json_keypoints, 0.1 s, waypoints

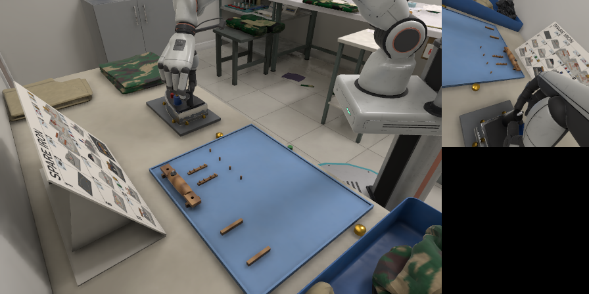R 720 109 99, 0 1 -100, 17 98 1, 13, tips 24 41 155, 26 89 156, 9 63 99, -14 59 88, -30 57 79. Base. Camera 537 955 551, 7 -79 -61, -100 -8 -2
{"arm": {"points": [719.9, 108.5, 219.0, 717.1, 92.7, 98.9, 722.8, 125.6, 99.1], "thumb": [23.9, 41.4, 154.6], "index": [25.6, 88.9, 155.9], "middle": [9.2, 63.3, 98.7], "ring": [-13.9, 59.0, 88.1], "little": [-30.4, 57.2, 79.3]}, "base": [0.0, 0.0, 0.000]}

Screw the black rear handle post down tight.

{"arm": {"points": [720.1, 108.8, 219.6, 717.8, 96.1, 99.5, 722.5, 122.7, 99.6], "thumb": [6.6, 46.4, 154.7], "index": [41.3, 84.0, 156.1], "middle": [9.2, 63.3, 98.8], "ring": [-14.0, 58.9, 88.2], "little": [-30.0, 57.3, 79.4]}, "base": [0.1, 0.1, 0.000]}
